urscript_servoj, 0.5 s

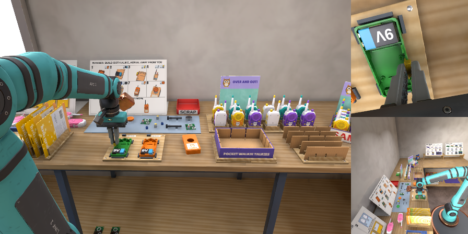R joints -54 -16 127 0 69 -2, 302 331 36, -1 0 -100, -83 56 1, 8. Base. Camera 97 -479 523, 47 77 -43, 85 -53 -2
servoj([-0.9363, -0.2721, 2.2214, 0.0085, 1.1984, -0.0431])
rq_move(237)
set_base([0.000, 0.000, 0.0000])

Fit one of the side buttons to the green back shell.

servoj([-0.9398, -0.2660, 2.2184, 0.0046, 1.2047, -0.0378])
rq_move(255)
set_base([0.000, 0.000, -0.0001])
